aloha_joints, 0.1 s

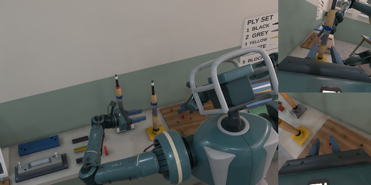R joints 102 29 -124 106 46 -27 -116, 525 -18 72, 50 50 -71, 71 -70 0, 34. L joints 41 57 -46 85 -32 67 -89, 483 198 143, 7 -99 -14, -100 -7 0, 42. Torso joints 331. Base. Camera -699 475 1236, 76 -18 -62, -29 -95 -8
[0.712, 0.999, -0.802, 1.489, -0.557, 1.171, -1.551, 0.38, 1.788, 0.511, -2.167, 1.853, 0.811, -0.463, -2.027, 0.31, 0.331, 0.000, 0.000, 0.000]

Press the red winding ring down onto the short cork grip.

[0.713, 0.998, -0.802, 1.487, -0.557, 1.172, -1.552, 0.38, 1.747, 0.528, -2.179, 1.818, 0.774, -0.427, -2.038, 0.30, 0.331, 0.000, 0.000, 0.000]
